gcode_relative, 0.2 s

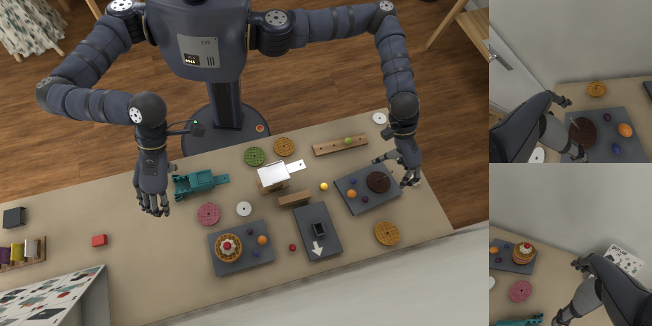R 568 10 261, 0 0 -100, 100 0 0, 96, tips 15 -12 123, 21 106 124, 4 106 125, -13 107 122, -28 104 102. L 389 628 106, 22 -17 -96, -62 -78 0, 93, tips 15 8 124, 23 -98 127, 6 -102 125, -10 -40 66, -21 -39 60. Camera 746 233 932, -37 -6 -92, -13 99 -2

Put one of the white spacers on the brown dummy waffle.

T2 G91 G1 X-9.5 Y7.3 Z26.5 A1.0 B0.9 C1.6 S86.6
T2 M100 (thumb) -0.1 -4.1 0.0
T2 M100 (index) 0.4 1.0 -0.1
T2 M100 (middle) 0.0 3.7 0.0
